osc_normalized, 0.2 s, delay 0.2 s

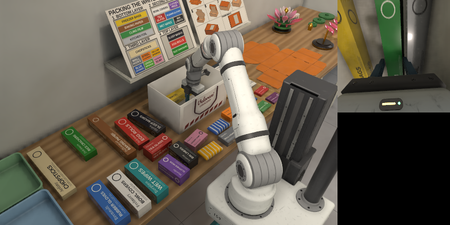R -235 -530 51, 1 0 -100, 3 100 0, 51. Base. Camera 657 221 986, -53 -54 -65, -72 70 0

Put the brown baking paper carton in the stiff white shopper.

[0.011, -0.007, 0.293, -0.002, 0.000, 0.016, 0.07, 0.000, 0.000, 0.000]
